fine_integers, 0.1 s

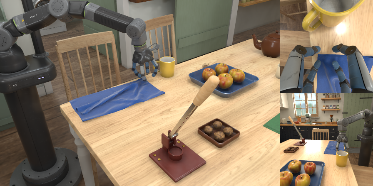R 455 542 35, -1 20 -98, 70 -70 -15, 54, tips 0 -33 147, 33 0 146, -1 37 148, -34 0 147. Camera 1381 -106 603, -72 47 -51, 56 82 -4
45506,54195,3459,-27287,-11119,-1056,5417,0,-3275,14662,3306,16,14642,-54,3742,14793,-3420,-27,14743

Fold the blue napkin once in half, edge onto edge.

46834,50303,6453,-28534,-8079,-686,5072,0,-3257,14659,3318,16,14637,-35,3430,14684,-3336,-16,14722
